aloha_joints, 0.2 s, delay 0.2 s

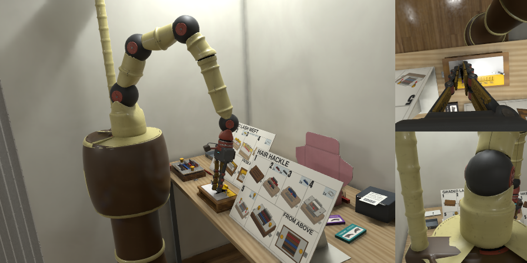R joints 30 27 39 98 -21 28 -20, 379 -255 88, -24 -5 -97, -15 99 -1, 10. Torso joints 343. Base. Camera 93 -1473 662, 17 95 -25, 98 -20 -9
[0.527, 0.475, 0.680, 1.709, -0.359, 0.487, -0.344, 0.08, 0.343, 0.000, 0.000, 0.000]

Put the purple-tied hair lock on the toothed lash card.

[0.524, 0.482, 0.684, 1.705, -0.363, 0.483, -0.341, 0.00, 0.343, 0.000, 0.000, 0.000]
